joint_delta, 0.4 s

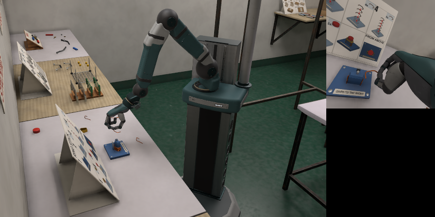R joints 44 34 129 -29 22, 441 -333 83, 28 4 -96, 47 -87 11, 0, tips 18 39 106, 19 52 108, 7 45 63. Torso joints 705. Base. Camera 1541 435 916, -80 -37 -47, -42 91 2

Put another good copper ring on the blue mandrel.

R456534485450538500t501508496i502493495m500500500 B500500500
